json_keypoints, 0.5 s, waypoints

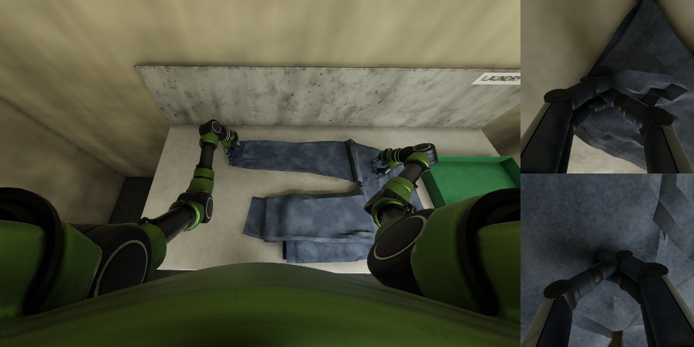R 529 -604 17, 0 0 -100, -75 -66 0, 0, tips 0 1 142, 12 0 145, -12 2 145. L 640 152 16, 0 -1 -100, 51 -86 1, 0, tips 0 1 142, 12 -1 144, -12 -1 144. Base. Head 0 63. Camera 96 -1 826, 45 0 -89, 0 -100 0
{"right": {"points": [528.8, -603.9, 136.6, 536.8, -597.9, 16.6, 521.7, -611.1, 16.6], "thumb": [0.0, 0.6, 142.3], "index": [11.5, -0.1, 144.8], "middle": [-11.5, 1.6, 144.5]}, "left": {"points": [639.2, 152.2, 136.4, 644.6, 143.0, 16.4, 634.5, 160.2, 16.3], "thumb": [0.0, 1.0, 142.3], "index": [11.5, -1.0, 144.5], "middle": [-11.5, -1.2, 144.4]}, "base": [0.0, 0.0, 0.000], "head": [0.001, 1.100]}

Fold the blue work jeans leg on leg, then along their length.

{"right": {"points": [528.7, -603.4, 133.5, 536.4, -597.1, 13.4, 521.3, -610.4, 13.5], "thumb": [0.0, 18.3, 131.5], "index": [11.5, -15.9, 136.3], "middle": [-11.5, -12.6, 137.0]}, "left": {"points": [635.0, 173.2, 134.7, 640.0, 164.8, 14.7, 630.8, 182.6, 14.7], "thumb": [0.0, -16.6, 131.6], "index": [11.5, 13.6, 136.2], "middle": [-11.5, 13.2, 136.1]}, "base": [-0.1, 0.0, 0.000]}
